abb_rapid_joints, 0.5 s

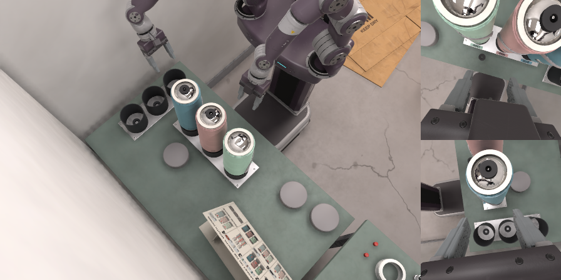R joints 19 36 -1 93 -154 -64 -125, 480 -245 439, -1 42 -91, 100 2 0, 72. L joints -25 -1 25 127 -28 18 57, 356 86 398, 28 3 -96, 11 -99 0, 60. Torso joints 744. Base. Camera 838 442 1574, -22 -27 -94, -72 70 -4
T_ROB_R: MoveAbsJ [19.5,35.7,-1.2,93.5,-154.0,-63.7,-124.5], vmax, fine, tool0;
T_ROB_R: g_MoveTo 71.8;
T_ROB_L: MoveAbsJ [-24.9,-1.0,24.9,126.5,-27.9,17.6,57.0], vmax, fine, tool0;
T_ROB_L: g_MoveTo 59.9;
Set_torso [744.2];
Set_base [0.0,0.0,0.0];

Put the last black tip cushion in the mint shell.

T_ROB_R: MoveAbsJ [19.5,35.7,-1.1,93.6,-154.0,-63.5,-124.6], vmax, fine, tool0;
T_ROB_L: MoveAbsJ [-23.9,-6.7,52.6,113.4,-51.2,13.5,90.8], vmax, fine, tool0;
Set_base [-0.2,0.1,0.0];
